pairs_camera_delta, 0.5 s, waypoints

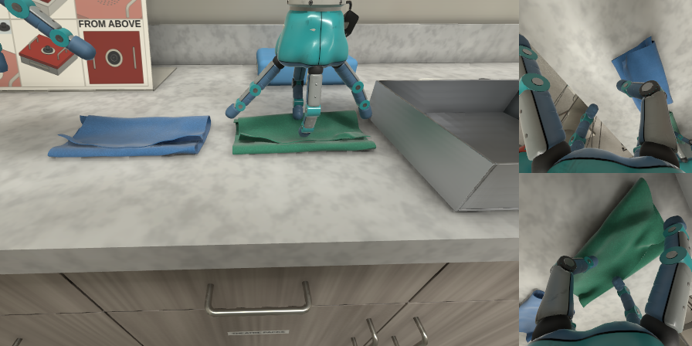R 59 -75 315, 0 78 63, 5 63 -78, 33, tips 0 -23 123, 90 0 113, 0 24 123, -97 0 107. L -254 -92 196, 0 77 63, -27 -61 75, 41, tips 0 30 123, 101 0 104, 0 -25 123, -93 0 111. Base. Head 0 39. Camera 168, 0 -78 -63

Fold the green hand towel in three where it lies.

R: position x=+0 y=+12 z=+12 rotation rx=+0.1 ry=+0.0 rz=+0.0 grip=+1 thumb thumb_x=+0 thumb_y=+0 thumb_z=+0 index index_x=+4 index_y=+0 index_z=-2 middle middle_x=+0 middle_y=+0 middle_z=+0 ring ring_x=+0 ring_y=+0 ring_z=-1 | L: position x=+0 y=+0 z=+0 grip=+1 thumb thumb_x=+0 thumb_y=+0 thumb_z=+0 index index_x=+0 index_y=+0 index_z=+0 middle middle_x=+0 middle_y=+0 middle_z=+0 ring ring_x=-3 ring_y=+0 ring_z=-3 | base forward=+0 left=+0 turn_left=+0.0
